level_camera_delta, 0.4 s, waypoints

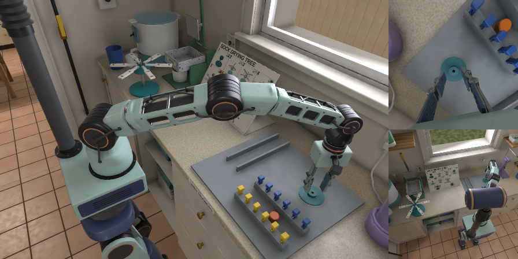R 412 732 595, -1 100 0, -100 -1 -4, 46. Base. Camera 793, 0 63 78, 100 0 0

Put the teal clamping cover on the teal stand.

R499524499500500499500
